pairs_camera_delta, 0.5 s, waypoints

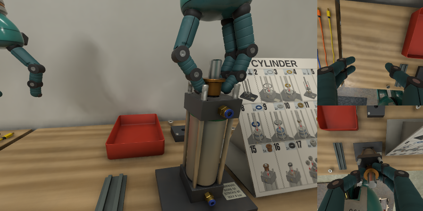R 79 -35 183, 6 97 25, 99 -9 14, 16, tips 0 -18 145, 12 13 145, -12 18 147. L -320 -32 266, 0 95 30, 99 -5 16, 68, tips 0 43 145, 12 -42 146, -12 -42 146. Base. Head -9 17. Camera 241, 0 -96 -30

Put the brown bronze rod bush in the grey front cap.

R: position x=+0 y=+0 z=+0 rotation rx=+0.0 ry=+0.0 rz=+0.0 grip=+21 thumb thumb_x=+0 thumb_y=-10 thumb_z=+1 index index_x=+0 index_y=+16 index_z=+1 middle middle_x=+0 middle_y=+8 middle_z=-1 | L: position x=+0 y=+0 z=+0 grip=+1 thumb thumb_x=+0 thumb_y=+0 thumb_z=+0 index index_x=+0 index_y=+0 index_z=+0 middle middle_x=+0 middle_y=+0 middle_z=+0 | base forward=+0 left=+0 turn_left=+0.0 | head pan=-0.1 tilt=+0.0
